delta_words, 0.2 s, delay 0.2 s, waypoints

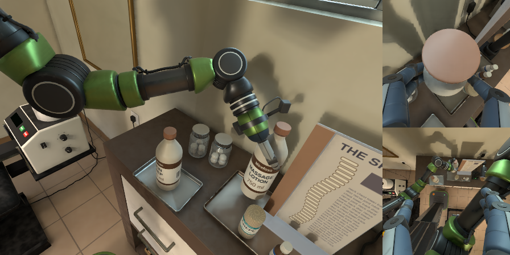R 14 -211 184, 19 94 28, 83 0 -55, 126, tips 0 -75 146, 12 74 147, -12 74 147. L 234 347 353, 61 79 2, 2 0 -100, 68, tips 0 42 145, 12 -43 147, -12 -43 147. Camera 1481, 6 63 78, 100 -10 0

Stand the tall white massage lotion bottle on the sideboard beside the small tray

R right 0 L left 10 up 15 away 5 tipaway 0 close 15t500475495i500520497m500520497
